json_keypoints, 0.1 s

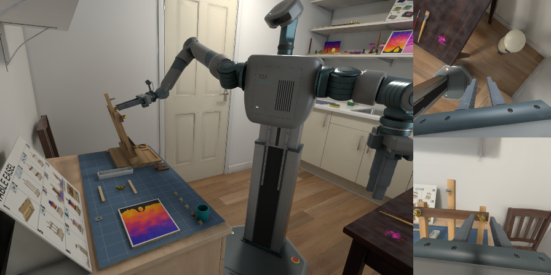R 278 -792 1072, 85 -44 -28, -48 -88 -7, 46. L 394 374 1017, 0 0 -100, 97 26 0, 30. Base. Camera 1107 246 1324, -83 -47 -31, -51 86 5
{"right": {"points": [175.8, -738.4, 1105.2, 293.9, -762.7, 1074.0, 262.3, -820.6, 1069.6]}, "left": {"points": [394.1, 373.5, 1137.1, 418.4, 380.4, 1017.1, 369.7, 367.4, 1017.1]}, "base": [0.0, 0.0, 0.000]}

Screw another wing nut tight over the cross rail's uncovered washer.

{"right": {"points": [184.4, -742.6, 1101.9, 298.7, -767.4, 1059.1, 273.9, -825.7, 1078.0]}, "left": {"points": [394.4, 373.5, 1137.1, 418.6, 380.2, 1017.1, 369.9, 367.2, 1017.2]}, "base": [0.1, 0.0, 0.000]}
